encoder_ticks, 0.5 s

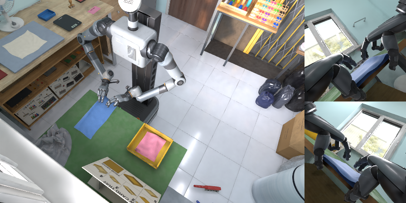R joints 8 54 -79 106 -90 -55 129, 383 -56 4, 69 28 -67, 62 27 74, 79, tips 17 -1 124, 28 95 125, 6 94 125, -13 40 67. L joints -21 36 -44 106 -119 -29 135, 382 38 7, 69 -27 -67, -62 25 -74, 79, tips 17 1 123, 28 -94 125, 6 -95 125, -13 -40 67. Torso joints 657. Base. Camera 894 627 1274, -48 -24 -84, -55 83 8
2143,2661,1154,3249,1029,1420,3516,79,17,-1,124,28,95,125,6,94,125,-13,40,67,1806,2460,1549,3250,692,1719,3589,79,17,1,123,28,-94,125,6,-95,125,-13,-40,67,657,0,0,2048

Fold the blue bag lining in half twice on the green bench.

2141,2667,1157,3262,1036,1422,3507,79,17,-2,124,28,94,125,6,94,125,-13,40,67,1800,2460,1553,3261,698,1723,3579,79,17,1,123,28,-94,125,6,-95,125,-13,-40,66,657,0,0,2048
